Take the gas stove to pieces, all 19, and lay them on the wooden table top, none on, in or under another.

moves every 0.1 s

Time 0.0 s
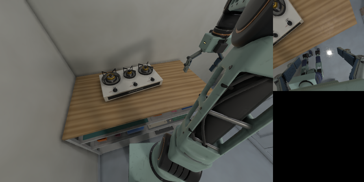C549 R587582355500600501600500504138e543506278

R500500500500500500460
R493502502500499500460
R483505507500497500460
R471508512500494500460
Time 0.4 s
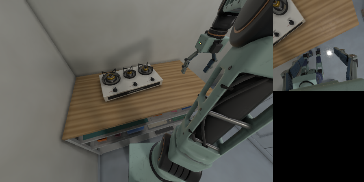C549 R581584357500600500600500507112e543506278

R461511516501492500460
R455512517501491501460
R452513518501490501460
R452514519501489501460
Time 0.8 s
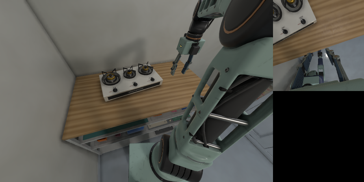C549 R561590365499600501598501522054e540506279

R452513520502488501461
R452513519502488501500
R452513518501488501500
R452513519501487502500
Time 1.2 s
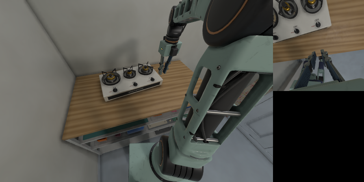C549 R540595373498600503592501539023e537507284

R452513519501487502500
R452513519502487501500
R453513519502487501500
R453512519502487502500
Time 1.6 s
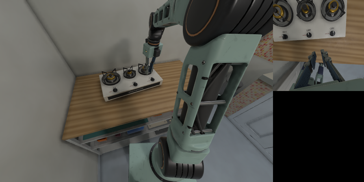C549 R519601381496600504582502557023e534510293

R453513519502487502500
R451513519502486501500
R452513519501486501500
R453513519501487501500
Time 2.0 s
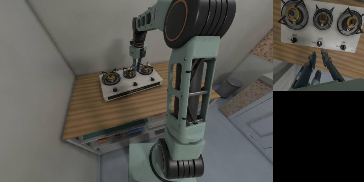C549 R497607390493600504568502573023e529516304

R453514519502488501500
R452514519502488502500
R453515519502488501500
R452516519502489501500
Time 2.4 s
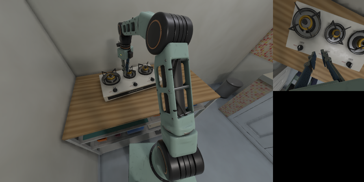C549 R476613398492600504554501584023e521526316

R453516518502490501500
R455516518502490502500
R457518518502491501500
R465518514501493501500
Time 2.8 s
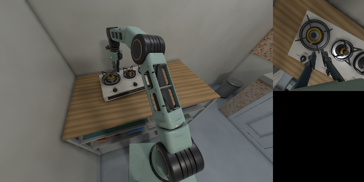C549 R456621405490599504541501591023e510540326

R476516509501496501500
R488510505501498501500
R496504503
hold
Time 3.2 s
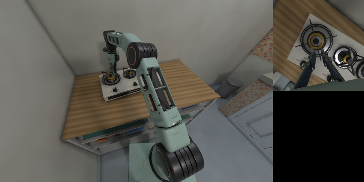C549 R452625407489599504538500592023e505547330

hold
R500501500
R499507500
R499514500
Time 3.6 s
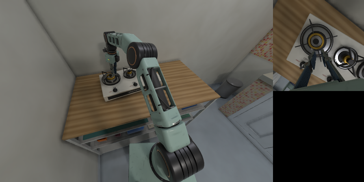C549 R451627407489599504538500592023e505547330

R500515500
R500511500
R500507499
R500505500
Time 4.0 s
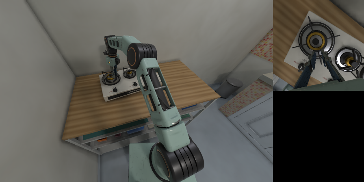C549 R451631407489599504538500592023e505548331

hold
hold
R500500500500500500478
hold
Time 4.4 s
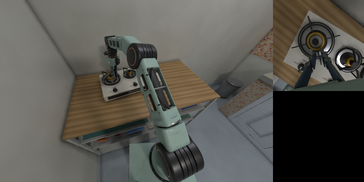C549 R451632407489599504539500592017e505548331

hold
hold
hold
hold
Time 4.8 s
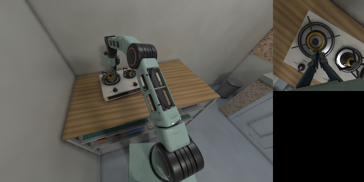C549 R451632407489599504539500592003e505548331

R500499500
R500493500
R500484500
R499472500
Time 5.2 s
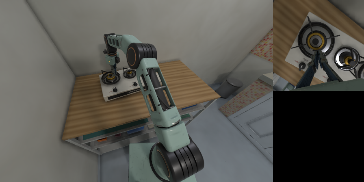C549 R452627407490599504539500592003e505548330

R499466499
R500467500
R500475500
R500486500
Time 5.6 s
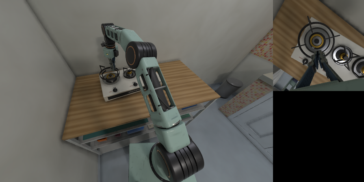C549 R451615407489599504538500592003e505546329

hold
hold
hold
R490498493501499501500
R479497485501498501500
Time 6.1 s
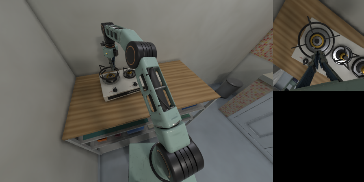C549 R450615406489599504538500592003e504545328

R467496477501496500500
R461498472500494500500
R457500470500493501500
R456501469500493501500
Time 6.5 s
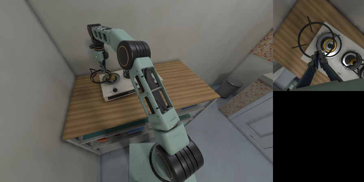C549 R434614394489599504530500595003e497543323

R456505469500493501500
R457511470500493501500
R462521473500493501500
R468530477500495501500
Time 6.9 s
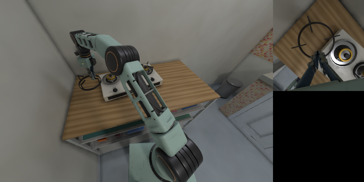C549 R415620381489599503520499598003e488546320

R475541482500497501500
R483548488500498501500
R491549494
R496544497500499501500
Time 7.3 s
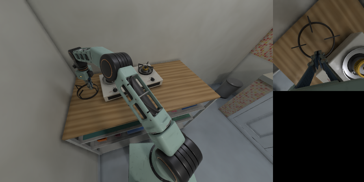C549 R407640375488599502517500599003e483552320

R498536498
R499525499
R500515500
R501510500500500500516
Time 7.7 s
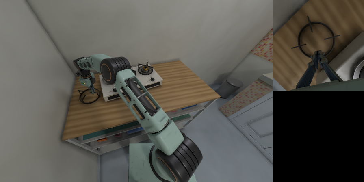C549 R406653375488599502516500599003e481557322

R500502501
R500501500
R500499500
hold
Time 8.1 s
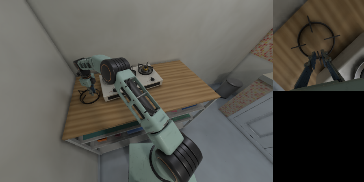C549 R406653375488599502516500599022e481557322

hold
hold
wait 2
R500488500
R501475501
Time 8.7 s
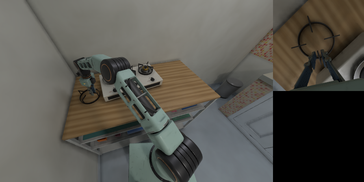C549 R406651375488599502516500599022e481556321

R507467504
R515466508500501500500
R527468515500502501500
R536473521500503502500
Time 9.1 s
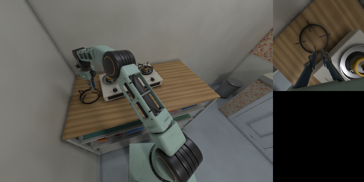C549 R413637379487599503518499598022e487548321

R542479525500503502500
R543484526500503502500
R545487527500504501500
R545489526500504501500
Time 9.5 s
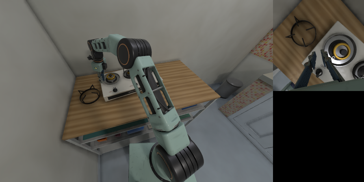C549 R432629390484599504523499597022e500541323

R544490526500504502500
R544490527500504502500
R545491527501504502500
R545493527501504502500
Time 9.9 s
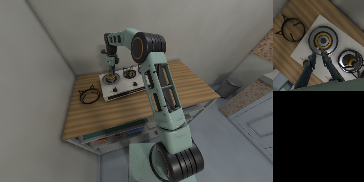C549 R451625402481598506529500596022e512538326

R546493527501504502500
R545494527500504502500
R545494527500504502500
R546496527501503502500
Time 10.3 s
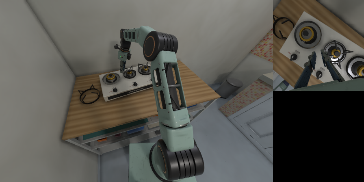C549 R472622414478597508535500594022e522539329

R544499525501503502500
R539502523501503501500
R530507519
R518510512500501500500
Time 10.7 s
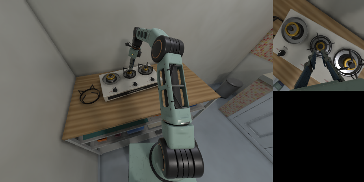C549 R489623425476597510538500593022e529545334

R508507505
hold
R500500500
hold
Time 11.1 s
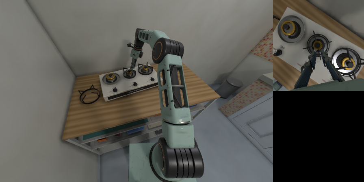C549 R491624426476597510538500592022e530546335

R500502500
R500508500
R500514501
R500515501
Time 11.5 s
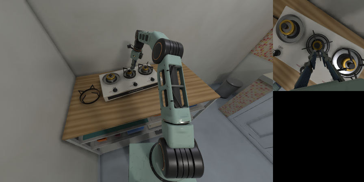C549 R491628426476597510538500592022e530547335

R501512500
R501507500
R500505500
hold
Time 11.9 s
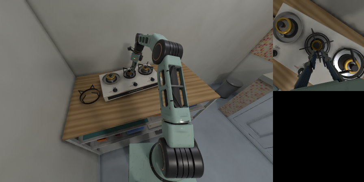C549 R491632426476597510538500592022e530548336

hold
R500499500500501500478
hold
hold
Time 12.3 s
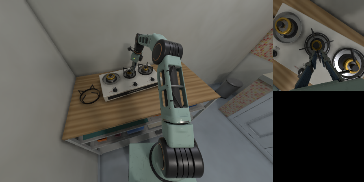C549 R491632426477597510539500592012e530548336

hold
hold
hold
R500499500
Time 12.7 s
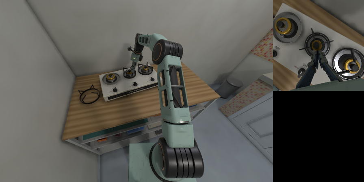C549 R491632426477597510539500592003e530548336

R500493500
R500485500
R500473500
R500466499
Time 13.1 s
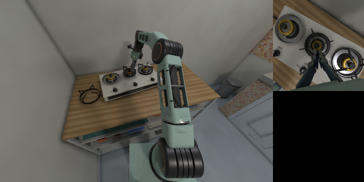C549 R491626426477597510539500592003e530546335

R500467499
R500476500
R500486501
hold
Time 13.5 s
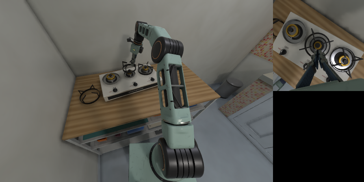C549 R491615426477597510539500592003e529545334

hold
hold
R507493494501501501500
R517488488501504501500
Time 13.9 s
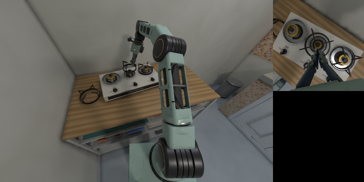C549 R493613424476597511540500591003e530543332

R529487480500507501500
R538492474499510500500
R542496471499512500500
R544497469500513500500
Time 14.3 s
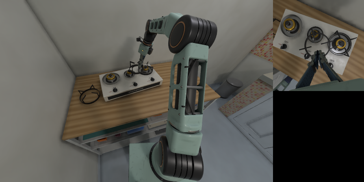C549 R510610413478596515555500584003e539528320

R545500469500514500500
R544502469499514500500
R543504470499515500500
R544506470499515500500
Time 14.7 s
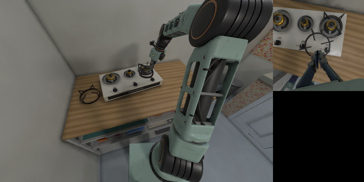C549 R530612400482596520572500569003e544517304

R543508470499515500500
R544511470499516500500
R542512470499515500500
R542514470499514500500
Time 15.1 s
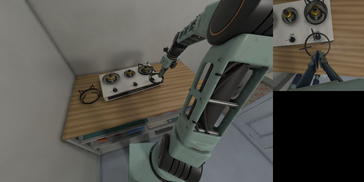C549 R549617387486596523587500550003e546512293

R541516471500514500500
R541519472500514500500
R539522473499512500500
R538526474499511499500
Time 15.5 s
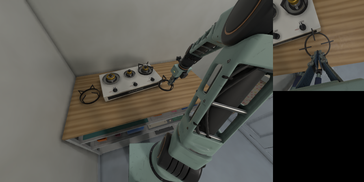C549 R567627374491597525595501532003e549510288

R535531476500510499500
R530536478500508500500
R523541484500506500500
R515541490500503500500
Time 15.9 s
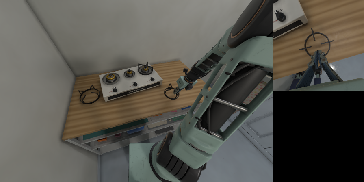C549 R579644366494596526598501521003e555513291

R507534495
R502525498500501499500
R500515499
R500509500500500500516
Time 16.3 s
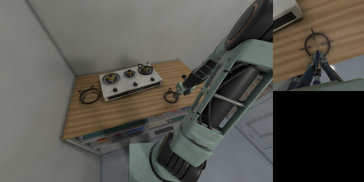C549 R580653366495597525598500520004e561517297

hold
R500501501
R499497500
hold
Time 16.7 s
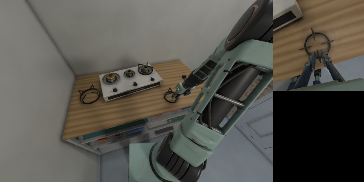C549 R580654366495597525598500520022e562517298

hold
hold
R500488500
R499476501
R496468504500501500500
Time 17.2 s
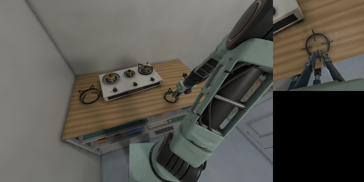C549 R580648366495597525598500520022e559515295

R491467511500502500500
R483469521500504500500
R474473529500506500500
R469478534499508500500
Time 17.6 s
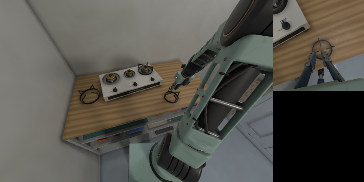C549 R573635374496597526599500514022e550512292

R468483537500509500500
R468487537500509500500
R468489537500509500500
R468490538501510500500
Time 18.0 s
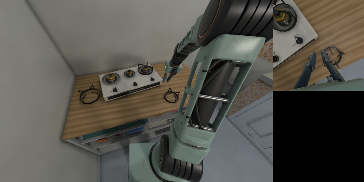C549 R558628390500597525600500500022e543514299

R466490538501511500500
R466490538500511500500
R467491538500510499500
R467493539501510500500
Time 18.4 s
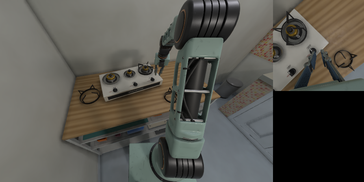C549 R543624407504597524599500484022e534520310

R466493539501511500500
R466494538501510500500
R466496538501509500500
R468499537501508500500
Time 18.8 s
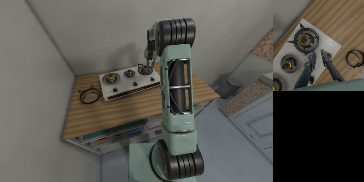C549 R528621424508597524595500469022e526531322

R471502534501507500500
R478506526501505500500
R487509516
R494506507502501500500
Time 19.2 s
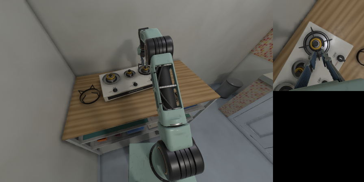C549 R518624435510597523592500462022e520544332

R498502502
hold
hold
R500508500
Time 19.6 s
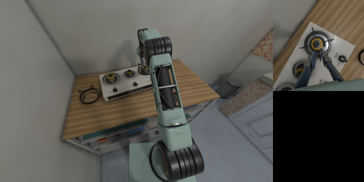C549 R518624435510597524592500461022e520544332

R500515500500499500500
R500517500
R501513500
R500508500
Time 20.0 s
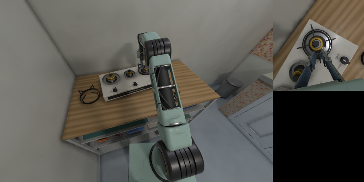C549 R518631435510597524592500462022e519545333

R500504500
R500502500
hold
R500500500500500500478
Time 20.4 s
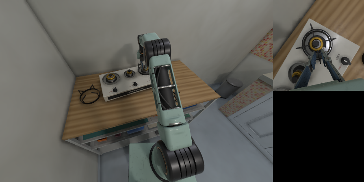C549 R518632436510597524592500462022e519546333

hold
hold
hold
hold
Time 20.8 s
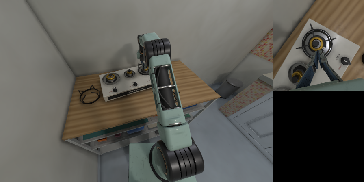C549 R518632435510597524592500462003e519546333

hold
R500499500
R500493500
R500484500
